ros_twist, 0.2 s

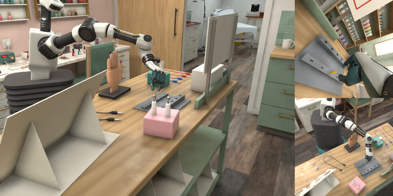R 527 -681 82, -30 -32 -90, 45 -88 16, 12, tips 15 28 125, 15 66 125, 6 43 74, -10 40 66, -21 39 59. Base. Camera 32 -1746 503, 36 85 -38, 92 -39 1

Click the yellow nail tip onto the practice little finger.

twist: {linear: {x: -0.002, y: 0.009, z: -0.070}, angular: {x: 0.00, y: 0.00, z: 0.00}}
gripper: {position: 0.012}
thumb: {thumb_x: 0.000, thumb_y: 0.000, thumb_z: 0.000}
index: {index_x: 0.000, index_y: 0.000, index_z: 0.000}
middle: {middle_x: 0.000, middle_y: 0.000, middle_z: 0.000}
ring: {ring_x: 0.000, ring_y: 0.000, ring_z: 0.000}
little: {little_x: 0.000, little_y: 0.000, little_z: 0.000}
cmd_vel: {linear: {x: 0.000, y: 0.000}, angular: {z: 0.00}}
